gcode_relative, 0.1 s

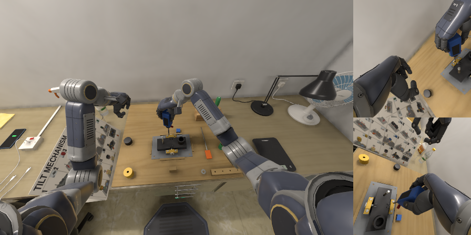R 539 15 249, 1 -1 -100, 35 94 -1, 35, tips 20 22 124, 20 73 125, 4 71 126, -13 70 121, -28 68 109. L 525 200 324, 0 0 -100, -96 28 0, 11, tips 18 -29 107, 17 -65 108, 7 -44 74, -10 -40 66, -22 -39 59. Base. Head -4 50. Camera 112 -5 760, 64 -5 -77, -7 -100 0

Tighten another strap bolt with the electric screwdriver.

T1 G91 G1 X0.1 Y3.5 Z-0.3 A0.0 B0.1 C-3.1 S20.8
T2 G91 G1 X0.0 Y0.0 Z0.0 A0.0 B0.0 C0.0 S10.5
